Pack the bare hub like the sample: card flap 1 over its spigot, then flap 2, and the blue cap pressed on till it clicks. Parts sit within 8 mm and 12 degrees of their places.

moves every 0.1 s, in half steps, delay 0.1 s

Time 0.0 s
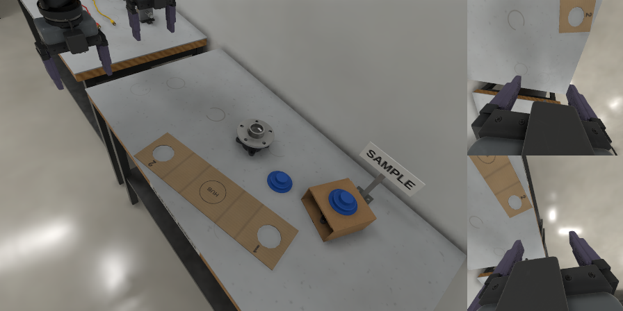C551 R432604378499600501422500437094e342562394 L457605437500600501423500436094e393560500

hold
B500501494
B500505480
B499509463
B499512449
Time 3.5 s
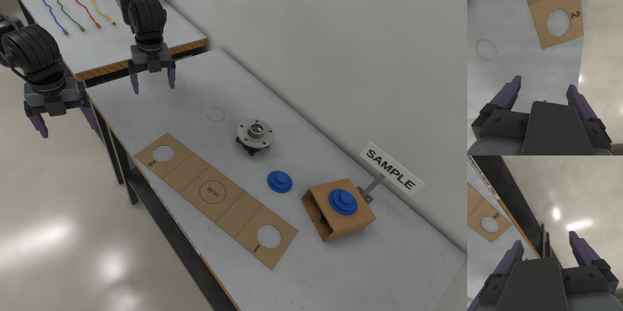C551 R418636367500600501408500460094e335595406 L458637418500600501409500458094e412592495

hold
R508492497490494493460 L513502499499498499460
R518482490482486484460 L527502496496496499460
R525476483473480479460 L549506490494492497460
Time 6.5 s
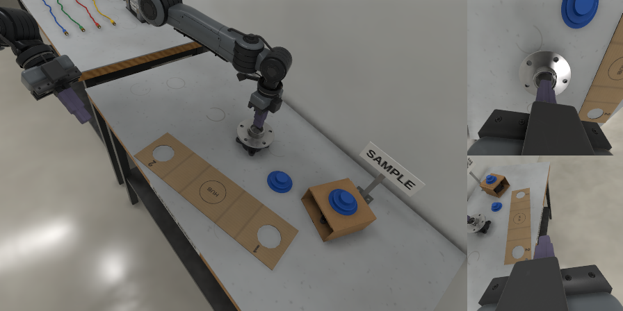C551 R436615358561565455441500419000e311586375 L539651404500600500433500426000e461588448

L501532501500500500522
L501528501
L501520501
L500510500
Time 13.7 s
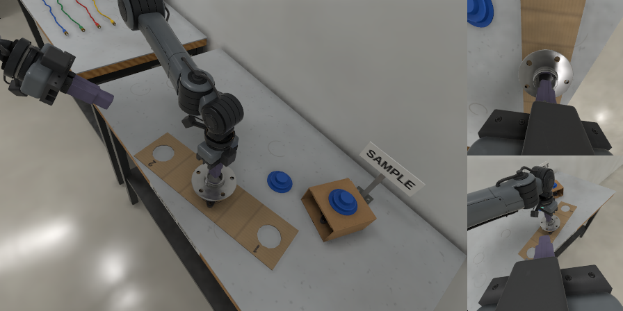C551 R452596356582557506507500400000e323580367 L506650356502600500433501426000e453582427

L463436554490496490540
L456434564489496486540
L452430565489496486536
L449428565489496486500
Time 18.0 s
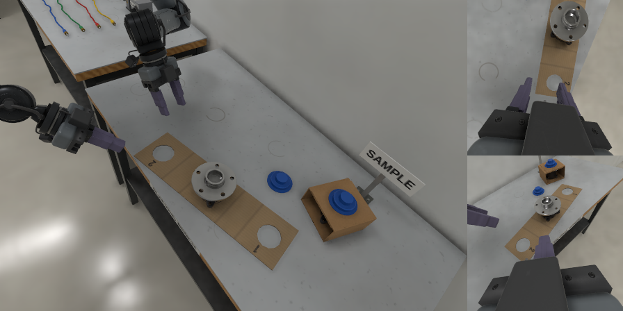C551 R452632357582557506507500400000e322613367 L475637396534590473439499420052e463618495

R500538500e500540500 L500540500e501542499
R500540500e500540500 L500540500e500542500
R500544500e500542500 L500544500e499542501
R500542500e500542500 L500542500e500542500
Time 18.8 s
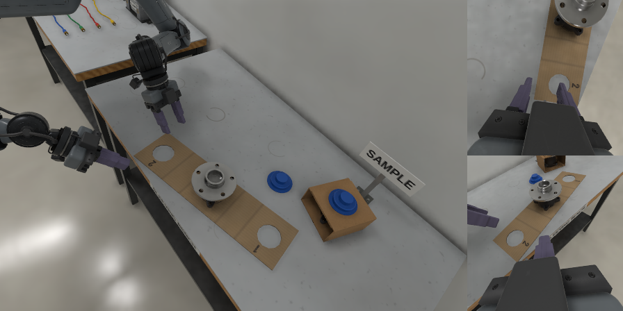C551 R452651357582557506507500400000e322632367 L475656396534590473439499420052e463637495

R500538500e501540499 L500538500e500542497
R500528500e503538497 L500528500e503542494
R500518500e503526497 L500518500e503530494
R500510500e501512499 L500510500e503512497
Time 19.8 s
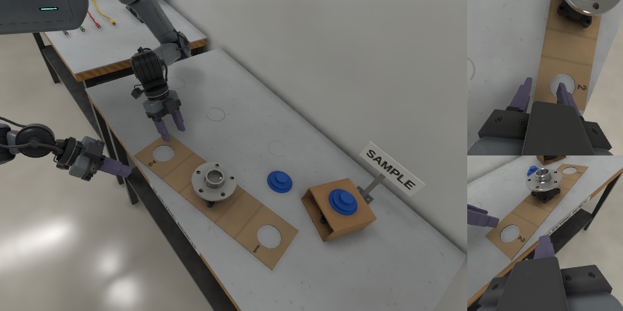C551 R452659357582557506507500400000e322642366 L475664396534590473439499420052e464648494

L501526501
L501536501
L503538500
L501532501
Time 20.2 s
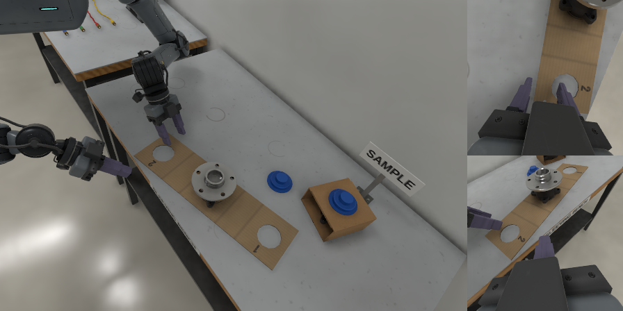C551 R452659357582557506507500400000e322642366 L475669397534590473440499420052e462648496

L500524500
L500514500
hold
L499506499501500501497
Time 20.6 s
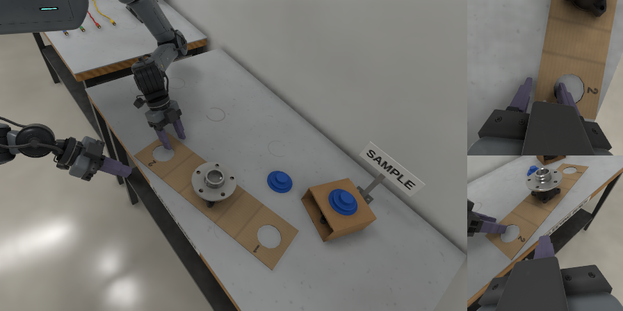C551 R452659357582557506507500400000e322642366 L475674397534590473440500420052e461648497

hold
hold
R499500499
hold
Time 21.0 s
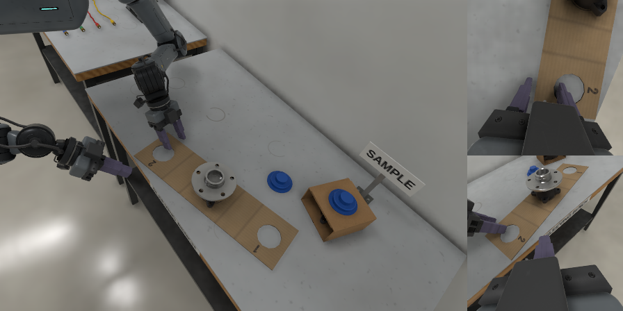C551 R452659357582557506507500400000e322642366 L475674397534590474440500420052e460648497

L500506500500500500497
hold
L500506500500500500497
hold
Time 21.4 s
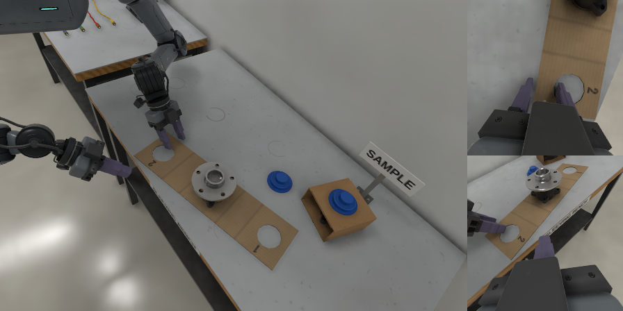C551 R452659356582557505507500400000e322642366 L475674397534590474440500420048e460648497

L499506499500500500497
hold
L499506499500500500497
hold
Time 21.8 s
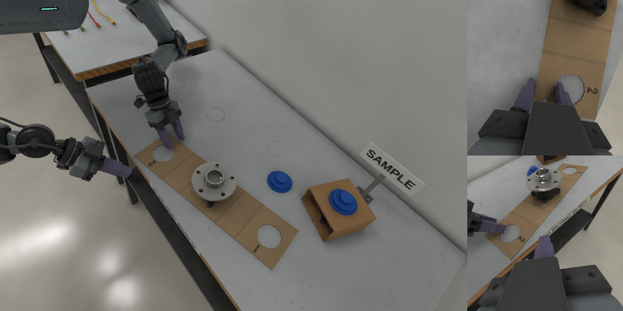C551 R452659357582557506507500400000e322642366 L475674397534590474440500420044e460648497

L500506500500500500497
hold
L500506500500502500497
hold
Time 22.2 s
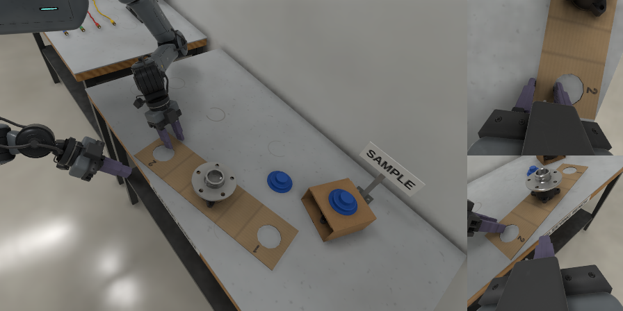C551 R452659356582557505507500400000e322642366 L475674396534590474440500420040e461648497

L500506500500500500497
hold
L500506500500500500497
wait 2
L499498501
R501502501 L499488501
R506506508 L500474500
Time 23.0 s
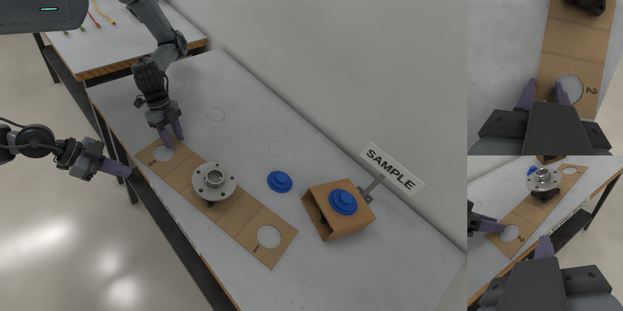C551 R452659356582557505507500400000e322642366 L475673396534590474439500420038e461648497

R510514518 L501466499
R518524527 L506460497503500503500
R527530535501500501500 L508456494504500504500
R531528542 L511456492506500506500
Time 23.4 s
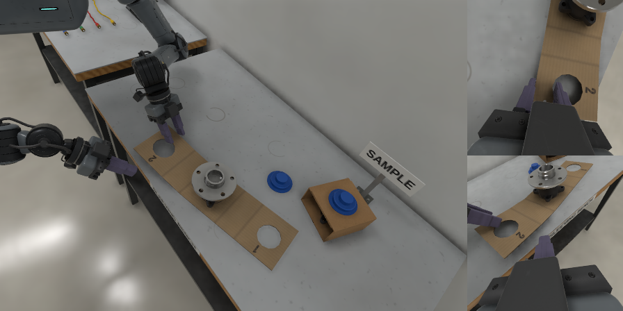C551 R456663361582557506507500400000e324643368 L476665396533591475440500420039e462649494

R533522547 L514458492506502506500
R533516544 L511468492
R533510541 L508480494501500501500
R525506531 L503490497
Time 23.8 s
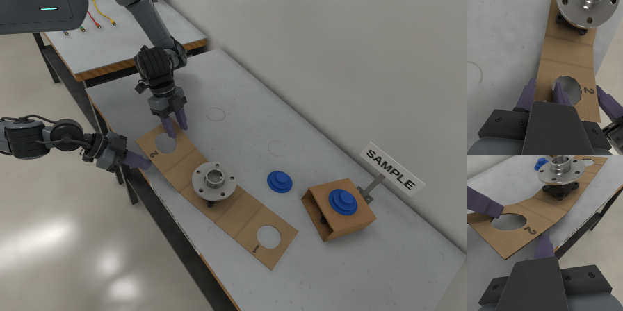C551 R463667370582557506507501400000e329646373 L478657394530593478439500421038e462651484

R516504521 L501496499
R507504510 L500500500500500500497
hold
hold
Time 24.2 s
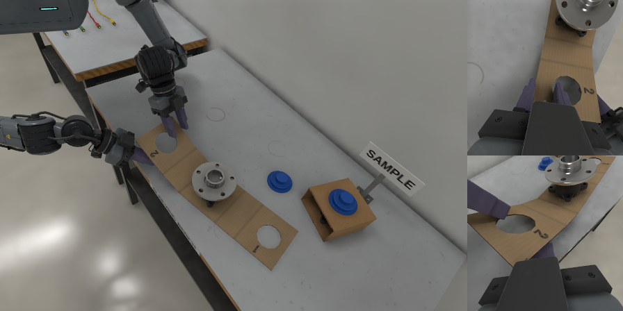C551 R466668374582557506507501400000e332647375 L479657394529593478440500420038e462652483

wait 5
R497500503
hold
hold
R500500500
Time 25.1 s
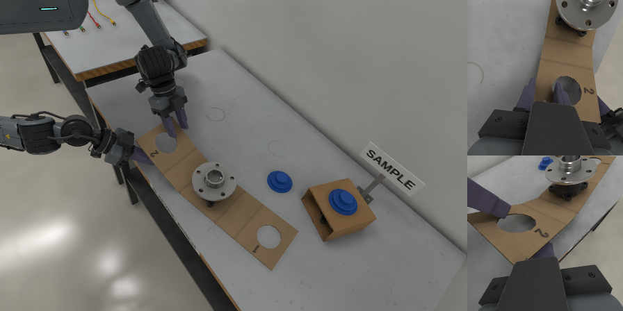C551 R465668375582557506507501400000e332647376 L479657394529593478440500420038e462652483

hold
L500498500500500500514
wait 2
L500500500
hold
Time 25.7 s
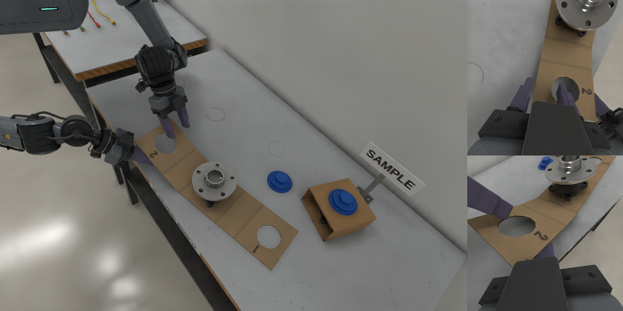C551 R465668375582557506507501400000e332647376 L479656394529593478440500420052e462652483

hold
L501500499
L511494492496500496500
L524486479492500489500
L541478465484500482500
L557474452480500475500
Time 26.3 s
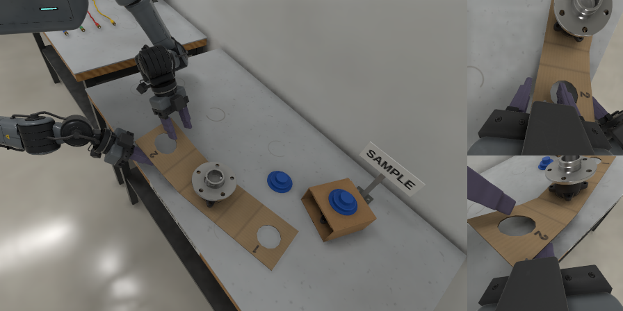C551 R465668375582557506507501400000e332647376 L481655392533591475440500420052e464651482

L566474445482500476500
L574476441484502482500
L578480436490502490500
L582486435
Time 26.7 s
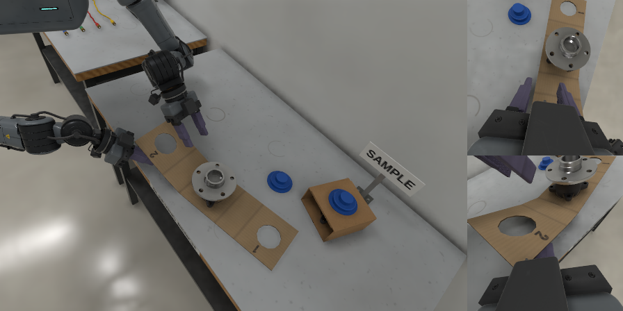C551 R465668375582557506507501400000e332647376 L495650380547581464439500421052e468649478

L583490434
L583492434
L583494436501500501500
L585498438503498503500
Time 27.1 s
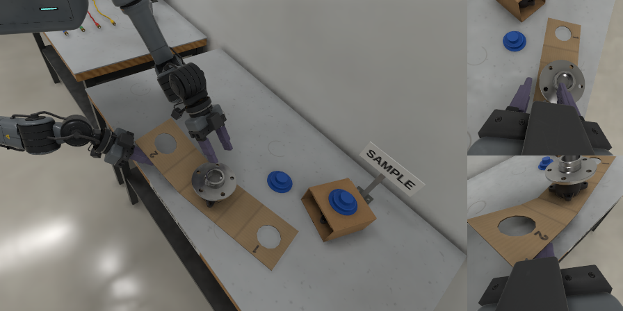C551 R465668375582557506507500400000e332647376 L513647366548580463439500421052e464652459

L585508435504500504500
L585520432507500507500
L585526429507500510500
L583528431507500510500
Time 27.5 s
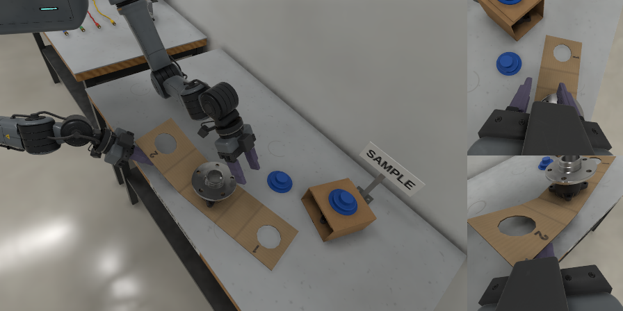C551 R465668375582557506507501400000e332647376 L532649352545583466439500420052e465645438

L575532436507500510500
L566534448507500507500
L554540458506500506500
L541544467
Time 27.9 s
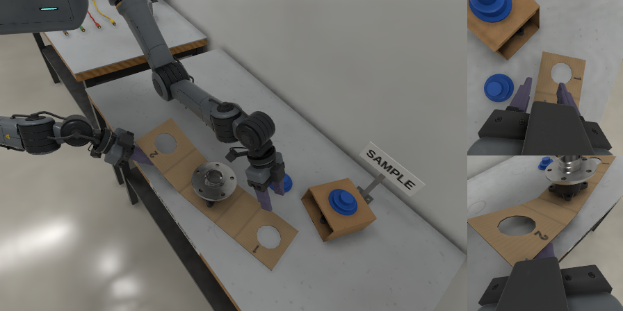C551 R465668375582557506507500400000e332647376 L549656338538588471440500420052e471630421

R500500500 L525536477
L513526487
L504514496
hold
